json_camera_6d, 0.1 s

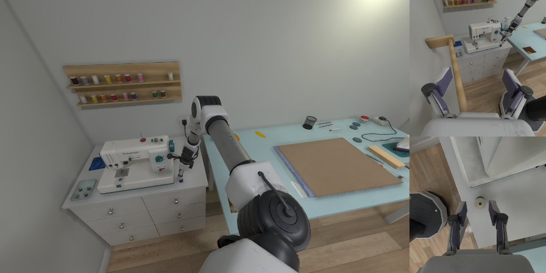R -148 225 932, -34 72 60, 8 -61 78, 45. L -580 338 124, 15 -31 94, 98 14 -11, 96. Camera 844, 0 -78 -63
{"right": {"position": [-0.148, 0.225, 0.932], "rotation": [-0.937, -0.317, -0.148, 0.084, -0.614, 0.784], "gripper": 0.045}, "left": {"position": [-0.580, 0.338, 0.124], "rotation": [0.095, -0.941, -0.325, 0.985, 0.137, -0.107], "gripper": 0.096}}

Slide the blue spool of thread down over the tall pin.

{"right": {"position": [-0.149, 0.224, 0.934], "rotation": [-0.936, -0.320, -0.144, 0.093, -0.620, 0.779], "gripper": 0.045}, "left": {"position": [-0.580, 0.339, 0.124], "rotation": [0.096, -0.941, -0.326, 0.985, 0.138, -0.107], "gripper": 0.096}}
